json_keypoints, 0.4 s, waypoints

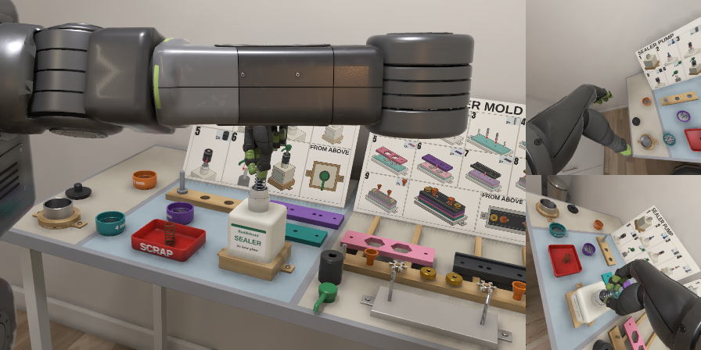R 357 -406 185, 0 0 -100, 94 34 0, 12, tips 15 32 124, 24 57 125, 6 61 125, -10 43 56, -22 42 51. L 497 -81 472, 0 0 -100, -100 0 0, 96, tips 15 12 123, 21 -106 124, 4 -106 125, -13 -107 122, -28 -104 102. Camera -523 -413 516, 93 0 -36, 2 -100 5
{"right": {"points": [356.5, -406.5, 305.2, 341.5, -411.8, 185.1, 371.9, -400.7, 185.2], "thumb": [14.9, 31.6, 124.2], "index": [23.8, 56.6, 124.6], "middle": [5.8, 61.3, 125.1], "ring": [-9.9, 43.3, 55.7], "little": [-21.7, 42.0, 51.0]}, "left": {"points": [497.7, -81.5, 591.5, 439.3, -81.1, 471.8, 555.3, -81.0, 471.3], "thumb": [15.0, 12.0, 123.1], "index": [21.1, -105.6, 124.2], "middle": [4.0, -106.2, 125.3], "ring": [-12.6, -106.9, 121.5], "little": [-28.1, -104.4, 102.2]}}

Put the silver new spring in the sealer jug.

{"right": {"points": [357.1, -406.7, 296.8, 348.1, -409.9, 176.8, 366.8, -403.0, 176.9], "thumb": [15.4, 42.4, 121.3], "index": [23.2, 53.8, 123.6], "middle": [5.6, 53.8, 121.8], "ring": [-10.1, 43.6, 55.5], "little": [-21.1, 41.2, 51.8]}, "left": {"points": [497.8, -81.5, 591.5, 439.4, -81.0, 471.7, 555.4, -81.0, 471.3]}}
